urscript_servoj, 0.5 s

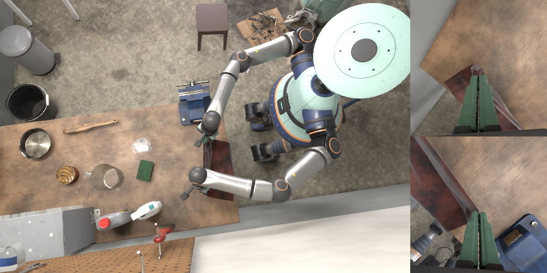R joints 98 -11 -83 50 -91 89 19, 514 109 125, 13 13 -98, 68 -73 0, 2. L joints 115 30 -122 59 -72 93 65, 554 323 133, -4 21 -98, 68 -71 -18, 2. Torso joints 316. Camera 553 328 1353, -3 -19 -98, -99 14 1
servoj([1.7049, -0.1882, -1.4486, 0.8759, -1.5866, 1.5530, 0.3264]) # right
rq_move(249) # right
servoj([2.0119, 0.5274, -2.1276, 1.0361, -1.2647, 1.6253, 1.1424]) # left
rq_move(250) # left
set_torso([0.316])

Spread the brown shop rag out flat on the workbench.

servoj([1.5779, -0.1788, -1.5159, 0.7443, -1.6899, 1.3155, 0.2120]) # right
rq_move(254) # right
servoj([1.8113, 0.3975, -2.1012, 0.7697, -1.3150, 1.4164, 1.0327]) # left
rq_move(255) # left
